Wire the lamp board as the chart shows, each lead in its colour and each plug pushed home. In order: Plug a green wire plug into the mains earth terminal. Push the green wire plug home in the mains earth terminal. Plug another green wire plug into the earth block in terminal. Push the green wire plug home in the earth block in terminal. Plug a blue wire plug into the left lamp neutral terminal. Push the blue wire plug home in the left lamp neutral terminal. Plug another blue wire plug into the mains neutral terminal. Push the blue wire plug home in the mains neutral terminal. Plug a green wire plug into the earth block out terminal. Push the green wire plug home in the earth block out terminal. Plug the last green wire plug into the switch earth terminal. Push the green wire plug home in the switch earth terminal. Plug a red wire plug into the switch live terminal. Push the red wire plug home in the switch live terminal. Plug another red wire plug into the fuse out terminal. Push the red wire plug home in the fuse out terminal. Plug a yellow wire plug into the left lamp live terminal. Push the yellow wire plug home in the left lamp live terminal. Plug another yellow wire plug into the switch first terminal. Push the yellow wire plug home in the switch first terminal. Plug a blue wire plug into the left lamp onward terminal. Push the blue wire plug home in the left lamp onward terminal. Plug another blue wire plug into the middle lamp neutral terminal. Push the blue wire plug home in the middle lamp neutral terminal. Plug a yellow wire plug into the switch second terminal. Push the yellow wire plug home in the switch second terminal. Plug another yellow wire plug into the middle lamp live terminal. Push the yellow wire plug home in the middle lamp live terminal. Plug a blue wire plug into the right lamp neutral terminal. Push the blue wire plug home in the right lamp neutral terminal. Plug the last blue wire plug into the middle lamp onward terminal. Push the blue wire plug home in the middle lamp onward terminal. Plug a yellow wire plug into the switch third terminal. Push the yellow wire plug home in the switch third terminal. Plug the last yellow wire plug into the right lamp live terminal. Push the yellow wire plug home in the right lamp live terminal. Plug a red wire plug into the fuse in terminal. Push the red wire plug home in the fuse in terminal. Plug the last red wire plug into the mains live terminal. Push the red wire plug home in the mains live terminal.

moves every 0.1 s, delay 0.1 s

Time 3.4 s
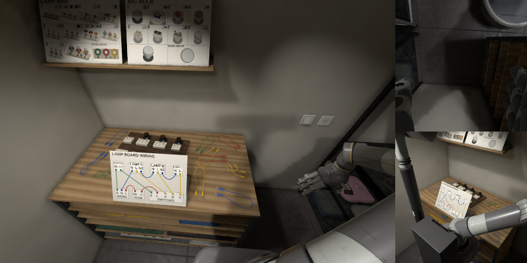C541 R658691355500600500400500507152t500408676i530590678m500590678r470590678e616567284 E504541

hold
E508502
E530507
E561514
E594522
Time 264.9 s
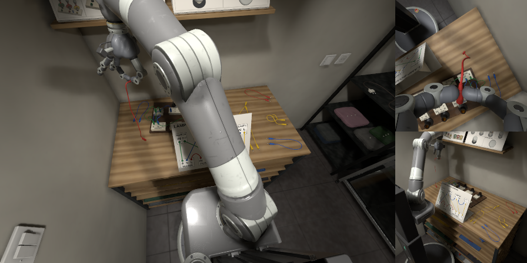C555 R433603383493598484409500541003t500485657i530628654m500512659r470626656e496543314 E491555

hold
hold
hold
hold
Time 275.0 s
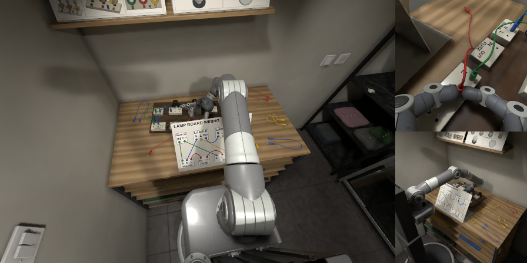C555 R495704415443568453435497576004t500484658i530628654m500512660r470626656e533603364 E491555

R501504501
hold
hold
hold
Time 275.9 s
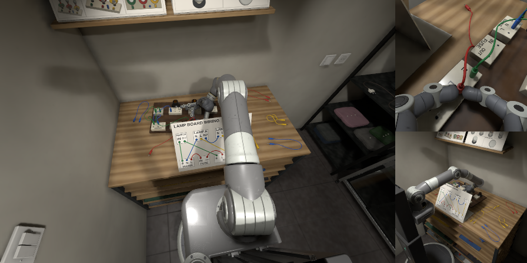C555 R496705415444569454434497575005t500484657i530628654m500512660r470626656e533604364 E491555

R500500500
Rt500499500i500499501m500503500
Ri500498502r500499501
R500499500499500501500
R498494499497500503500i500498502
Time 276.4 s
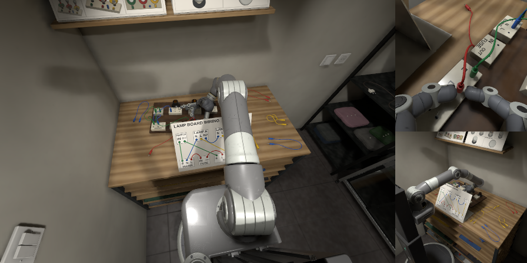C555 R496705415443568453434497575011t500482657i530626655m500516660r470625656e534604364 E491555

R496490498495500506500
R496488499494499507500
R497490499495499506500
R498495499497500504500
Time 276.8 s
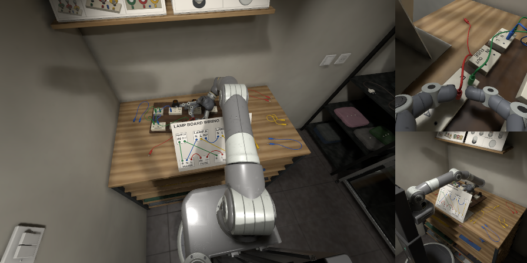C555 R494701415439560449434497575011t500482657i530625657m500516660r470625657e535608365 E491555

R499498499
hold
hold
Rt500504500m500496500
R500501499t500505500m500495500
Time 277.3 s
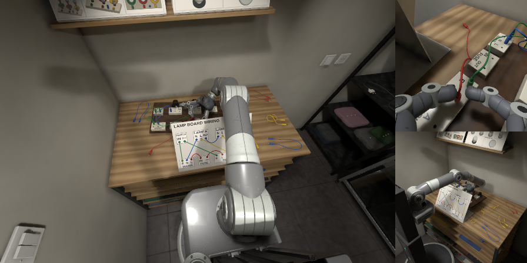C555 R494700414437558448434497575010t500482657i530625657m500516660r470625657e536610365 E491555

R500503499m500495500
R500504500t500504500m500495500
R500505500t500498500m500495500
R500505500t500499500m500499500
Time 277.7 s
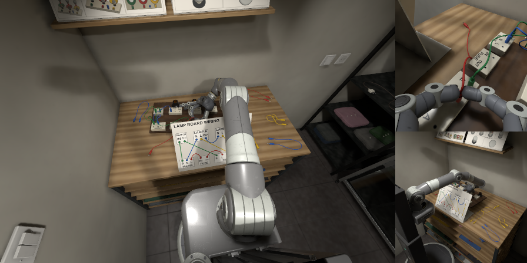C555 R494701414437557448434497575002t500486658i530625657m500511661r470625657e536611365 E491555

R500507500t500504498i500498502m500492496r500497503
R500509500t500510496i500494505m500486491r500493506
R500510500t500513493i500491508m500481487r500493506
R499509501i500492507r500492506
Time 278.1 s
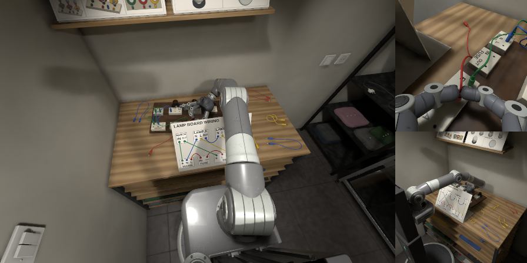C555 R494702414437558448435497576000t500485657i530621660m500509659r470621661e536612366 E491555

R499509500i500492506r500492506
R499510500i500492506m500482488r500492506
Rt500512494i500494505r500492505
Rr500492505
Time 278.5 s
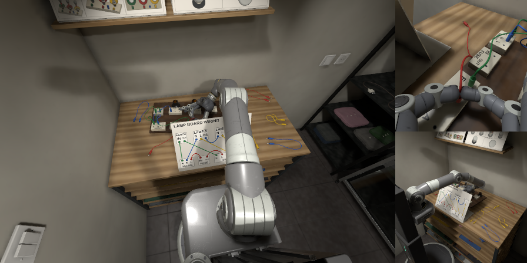C555 R493703415437558448435497576000t500486656i530609669m500508659r470612667e536613366 E491555

Ri500499500r500492505
Ri500497501r500492505
Rt500512495i500497502m500482489r500493504
R500505501t500503504i500503498m500493500r500502499
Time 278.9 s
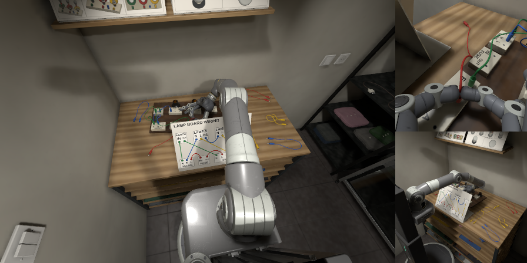C555 R493702415437558448435497576000t500486656i530606671m500508659r470602673e536613366 E491555

R501500502t500481516i500513491m500514511r500514491
R505494505t500466518i500513490m500539518r500520486
R510488509t500463516i500513490m500541514r500518486
R515479513502500498500t500472507i500509492m500531508r500513490
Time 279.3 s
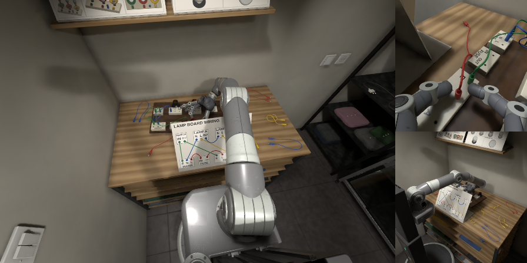C555 R496700415437558448434497575040t500466672i530617663m500530674r470615665e537612365 E491555

R518473515504500495500t500486502
R519464517506500491500e495472497
R519458518509500486500e487458494
R514459514511499479500e474446488
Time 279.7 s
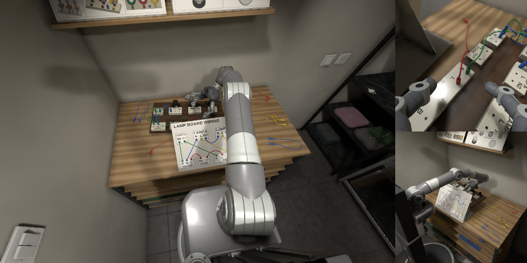C555 R504687423444568453435499576082t500446676i530624657m500551678r470625657e538606364 E491555

R509465508513499474500
R497463504513501474500
R486459500511504476500
R469467494508513483500
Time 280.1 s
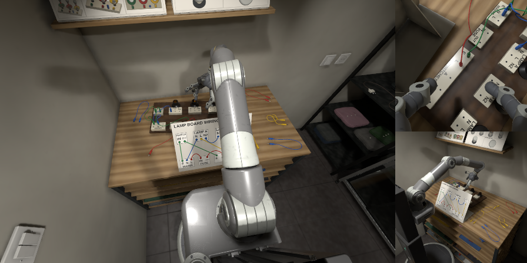C555 R506671427472590468437508577081t500447676i530624657m500551678r470624658e524580357 E491555

R453482487505522491500
R446495483504528496500
R445502484504532497500e463475467
R447505485503533496500
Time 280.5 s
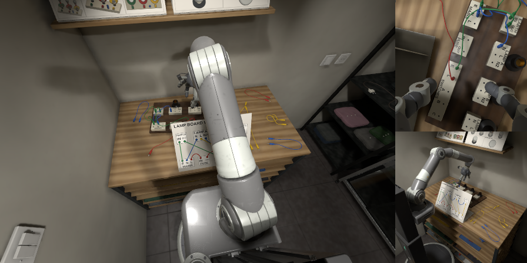C555 R486664421476596484470508595082t500447676i530624657m500551678r470624658e509562342 E491555

R449506485503533496500
R451506486503534495500
R453506487502534495500
R453508486501534495500
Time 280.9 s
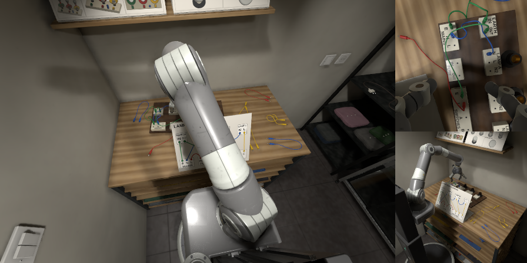C555 R461667415479598502528504596082t500447676i530624657m500552678r470624658e488557325 E491555

R455510485500534495500e456511470
R457512482500533495500e455517470
R458515478500533495500
R461518473499534495500
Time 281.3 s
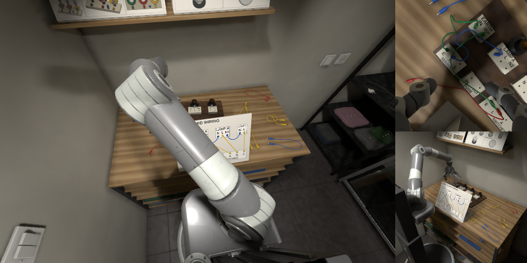C555 R442673407490599509573501569082t500447676i530624657m500552678r470624658e469564312 E491555

R467520469498534496500
R475523465498534496500
R482526461497534496500
R488528457496534497500
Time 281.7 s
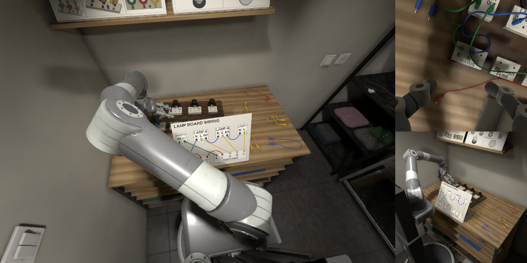C555 R431683391502600508597497522082t500447676i530624657m500552678r470624658e455574299 E491555

R493530454496533498500
R495530453496530498500e482520470
R495530454496526498500e485519471
R497530465497517499500e489517481
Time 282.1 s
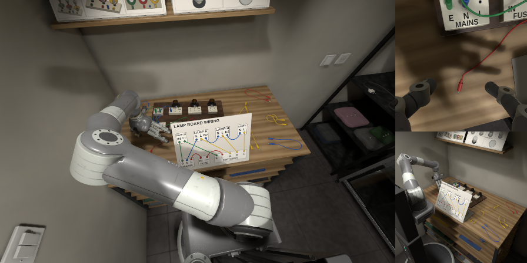C555 R428696371506600500597494476082t500447676i530624657m500552678r470624658e447582285 E491555

R499528480498508500500
R500518492499503500500
R501507498
hold
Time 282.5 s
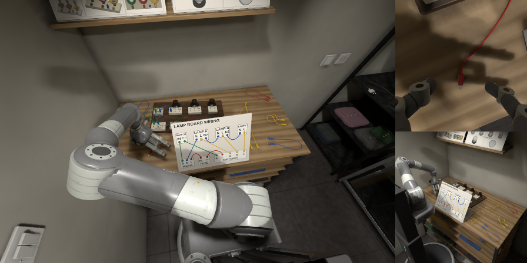C555 R428704365507600498594493468082t500447676i530624657m500552678r470624658e445587283 E491555

hold
hold
hold
hold
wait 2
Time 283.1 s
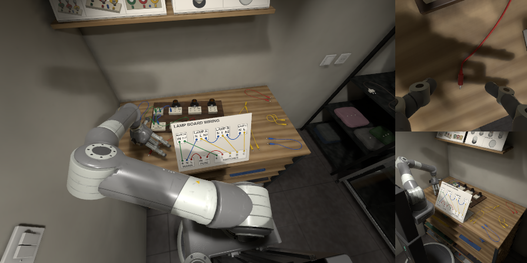C555 R428704365507600498595493468082t500447676i530624657m500552678r470624658e445587283 E491555

R501510498t500507496m500493497
R503521497t500512490m500488490
R504527497t500512487m500488488
R503527498500499500500t500513485m500487485
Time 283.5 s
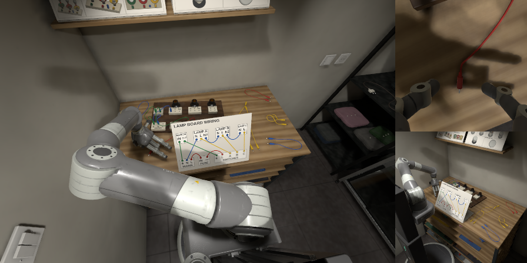C555 R429710364507600498595493468063t500455670i530624657m500542672r470624658e444589283 E491555

R502523499t500510490m500489491
R501518499m500490495
R500510500t500504498m500491499
Rt500502500m500494499
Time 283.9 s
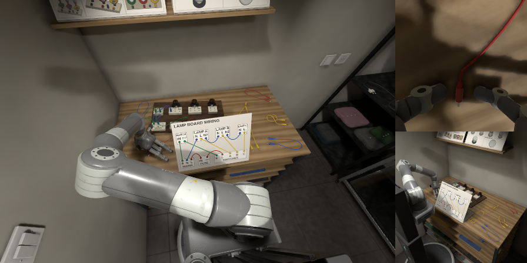C555 R429719364507600498595493469038t500468657i530624657m500529661r470624658e443595285 E491555

Rt500503501m500494499
Rt500505502m500495500
Rt500506501
Rm500497500
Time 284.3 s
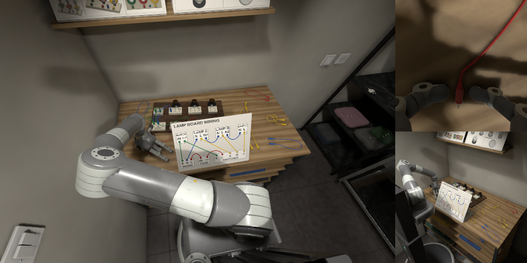C555 R429719364507600498595493469026t500472657i530624657m500521660r470624658e443595285 E491555

Rt500504501
hold
Rt500504501
Rt500500499i500500501m500497499
Rt500504498i500497503m500490496r500498502
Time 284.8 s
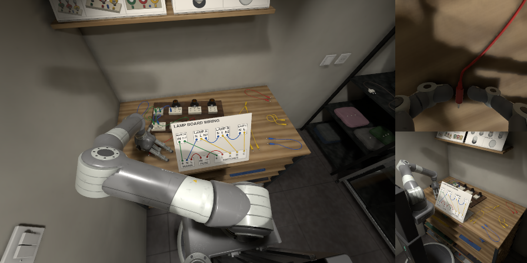C555 R429719364506600498595493469020t500476658i530624657m500520660r470624658e443595285 E491555

Rt500508495i500493506m500483491r500494505
Rt500512494i500493506m500481489r500491508
Rt500511495i500492506m500485492r500491507
Rt500511496i500492506m500487494r500492506
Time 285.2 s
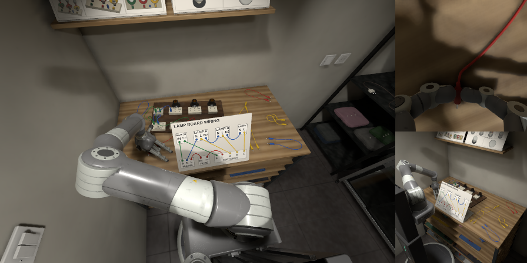C555 R429719364507600498595493469006t500480655i530619662m500509655r470618663e443595285 E491555

Ri500492506m500486494r500492506
Rt500512495i500492505m500484492r500492505
Ri500492505m500483491r500494504
Rt500512494i500492505m500482490r500497502
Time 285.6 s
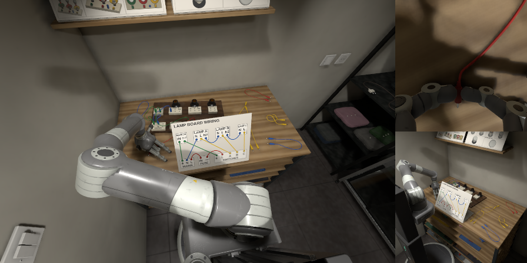C555 R429719364507600498595493469005t500482657i530609669m500510658r470608670e443595285 E491555

Ri500492505r500496502
Ri500508495m500482489r500507495
Ri500512492r500512492
hold
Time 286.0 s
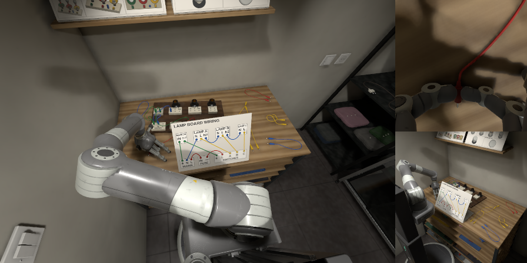C555 R429719364507600498595493469005t500482657i530608670m500509658r470609669e443595285 E491555

Ri500511491r500511491
Ri500511491r500508493
Ri500510491
Ri500506495
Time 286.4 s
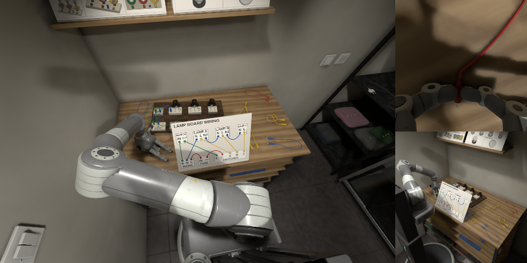C555 R429719364507600498595493469005t500482657i530624658m500509658r470622660e443595285 E491555

hold
hold
hold
R500491500t500508496m500488493
R500480502
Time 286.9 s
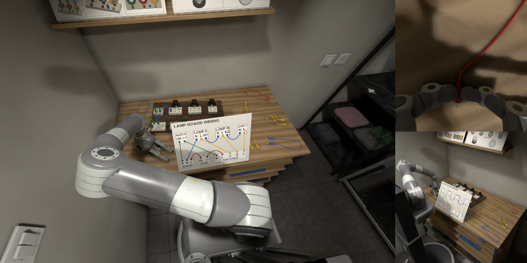C555 R429719364507600498595493469005t500482657i530626655m500509658r470623658e443595285 E491555

R499473507502501500500
R498470512505501499500
R496463517509502497500e499494483
R495456522512503496500
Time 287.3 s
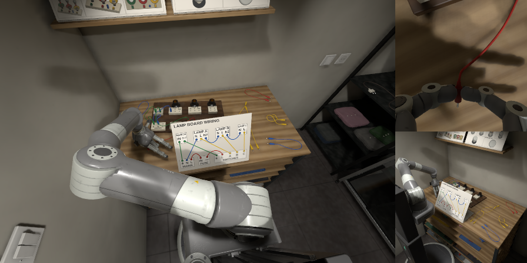C555 R429708367507600502595494468004t500482657i530626655m500509658r470623658e444589283 E491555

R496454524514503496500
R501455527515504495500
R510462532516504494500
R519471536517504494500
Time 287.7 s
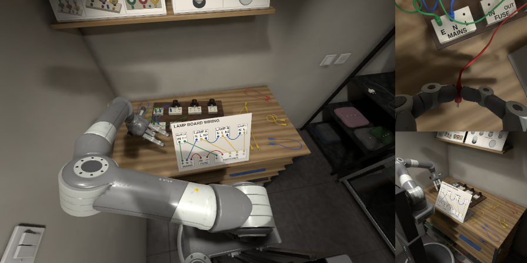C555 R428686380515596524592495461004t500482657i530626655m500509658r470623658e443588273 E491555

R527481539517505493500
R533489539517505492500
R535496538518505492500
R536501537518505493500
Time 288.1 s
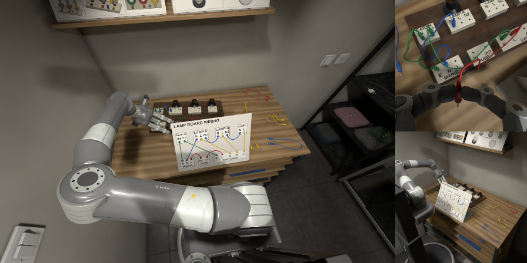C555 R439679395525587543589496455004t500482657i530626655m500509658r470623658e441594272 E491555

R536506536517504492500
R537509535516504492500
R538516530514504492500
R537523524513504493500
